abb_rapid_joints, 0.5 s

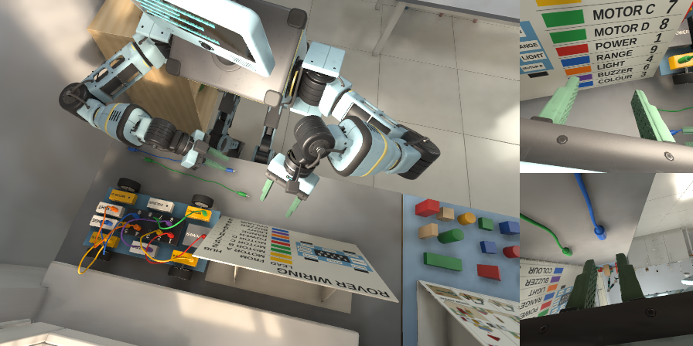R joints 113 36 -77 127 91 -44 167, 394 52 774, -12 83 -55, -99 -14 0, 25. L joints 142 63 -68 127 90 -93 51, 504 254 906, 50 -12 -86, -24 -97 0, 65. Torso joints 181. Base. Camera 713 252 1565, -38 -9 -92, -34 94 5
T_ROB_R: MoveAbsJ [113.1,35.9,-76.9,127.5,91.1,-44.4,167.2], vmax, fine, tool0;
T_ROB_R: g_MoveTo 24.8;
T_ROB_L: MoveAbsJ [142.0,62.8,-68.4,127.2,89.7,-92.6,50.6], vmax, fine, tool0;
T_ROB_L: g_MoveTo 65.1;
Set_torso [180.9];
Set_base [0.0,0.0,0.0];

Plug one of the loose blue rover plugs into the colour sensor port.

T_ROB_R: MoveAbsJ [109.7,34.8,-80.9,125.9,86.1,-41.3,166.0], vmax, fine, tool0;
T_ROB_L: MoveAbsJ [141.9,62.9,-68.5,127.3,89.5,-92.5,50.6], vmax, fine, tool0;
Set_torso [181.7];
Set_base [0.0,0.1,0.0];
